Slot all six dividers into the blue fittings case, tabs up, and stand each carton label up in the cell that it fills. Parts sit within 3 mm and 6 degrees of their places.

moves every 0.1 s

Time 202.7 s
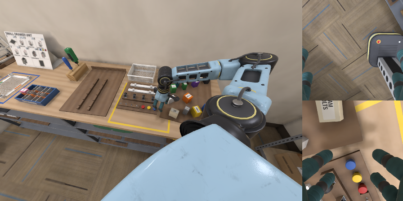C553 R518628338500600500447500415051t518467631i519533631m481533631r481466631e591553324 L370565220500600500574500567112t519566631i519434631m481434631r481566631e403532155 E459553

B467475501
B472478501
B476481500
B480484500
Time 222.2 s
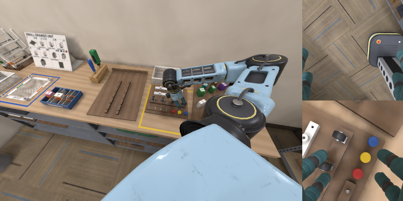C553 R546626344541591511528500404064t518460631i519540631m481540631r481460631e595553320 L370565220500600500574500567112t519566631i519434631m481434631r481566631e404532155 E459553

B443455500
B445456500
B447458500
B449460500
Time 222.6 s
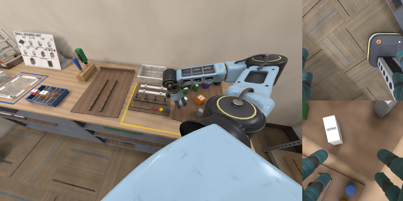C553 R546626344540591511528500404064t518460631i519540631m481540631r481460631e594553320 L370565220500600500574500567112t519566631i519434631m481434631r481566631e403532155 E459553

B452462500
B454464500
B457466500
B460468500
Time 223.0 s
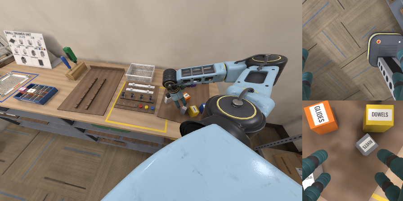C553 R546626344540591511528500404064t518460631i519540631m481540631r481460631e595553321 L370565220500600500574500567112t519566631i519434631m481434631r481566631e403532155 E459553

B464471500
B468475500
B472478500
B476481500
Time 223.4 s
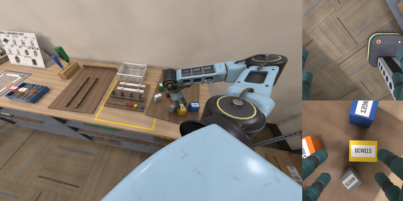C553 R546626344540591511528500404064t518460631i519540631m481540631r481460631e596553320 L370564220500600500574500567112t519566631i519434631m481434631r481566631e405532155 E458553

B480484500
B485488500
B489492500
B494495500
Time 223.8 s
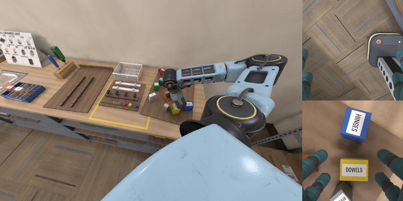C553 R546626344540591511528500404064t518460631i519540631m481540631r481460631e595553320 L370564220500600500574500567112t519566631i519434631m481434631r481566631e404532155 E458553

hold
hold
R499512500500502500500
R500524499500503500500
